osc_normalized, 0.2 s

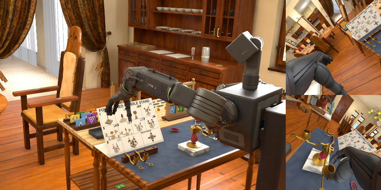R 524 -457 189, -8 12 -99, 47 88 7, 32, tips 12 16 105, 20 61 105, 4 61 106, -8 35 48, -18 34 44. L 341 453 475, 0 0 -100, -100 0 0, 81, tips 13 10 103, 18 -89 104, 3 -90 105, -11 -90 102, -24 -88 86. Base. Camera -557 1264 918, 67 -69 -28, -71 -70 3

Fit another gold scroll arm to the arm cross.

[-0.003, 0.003, 0.136, 0.000, 0.000, 0.000, 0.05, 0.002, 0.006, 0.000, 0.000, 0.000, 0.000, 0.006, -0.002, 0.000, 0.000, -0.008, 0.022, 0.006, -0.006, 0.018, 0.000, 0.000, 0.000, 0.000, 0.000, 0.000, -1.00, 0.000, 0.000, 0.000, 0.000, 0.000, 0.000, 0.000, 0.000, 0.000, 0.000, 0.000, 0.000, 0.000, 0.000, 0.000, 0.000, 0.000, 0.000]
